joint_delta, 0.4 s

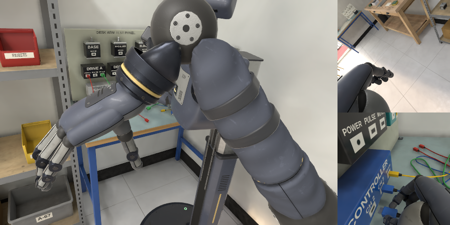R joints -11 24 45 98 -26 -96 130, 200 -726 69, 19 -62 -77, -96 -28 -1, 4, tips 17 34 124, 16 60 125, 7 45 62, -10 43 55, -22 42 50. L joints 4 83 44 112 88 -102 17, 388 470 442, 0 0 -100, -100 0 0, 96, tips 15 12 123, 21 -106 124, 4 -106 125, -13 -107 122, -28 -104 102. Torso joints 755. Base. Camera 360 731 666, -24 -86 -46, -97 22 9

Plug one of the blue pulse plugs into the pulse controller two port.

R528518496457484508518496t501516495i502485494m500500500r500500500l500500500 L500500500500500500501500 B500500500
